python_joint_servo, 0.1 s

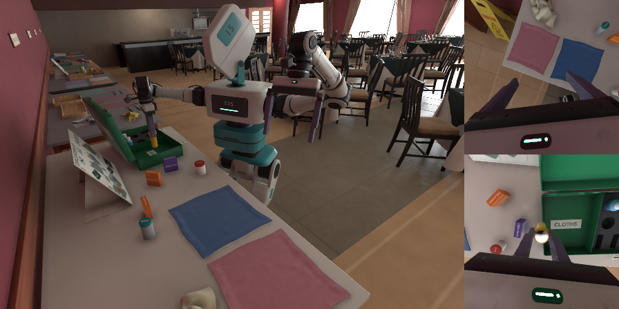R joints 102 80 -78 122 106 -109 77, 335 -358 993, 0 1 -100, -53 -85 -1, 39. L joints 129 57 -87 78 -83 113 -157, 486 400 1188, 31 0 -95, 0 -100 0, 128. Torso joints 301. Base. Camera 1168 597 1500, -76 -44 -48, -48 87 -3
right.servo_j([1.786, 1.396, -1.353, 2.122, 1.842, -1.905, 1.336])
right.gripper.move(0.039)
left.servo_j([2.249, 0.994, -1.518, 1.366, -1.441, 1.964, -2.738])
left.gripper.move(0.128)
torso.move(0.301)
base.move(0.000, 0.000, 0.000)

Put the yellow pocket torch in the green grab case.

right.servo_j([1.773, 1.523, -1.334, 2.092, 1.806, -1.944, 1.217])
right.gripper.move(0.034)
left.servo_j([2.249, 0.994, -1.519, 1.367, -1.442, 1.964, -2.738])
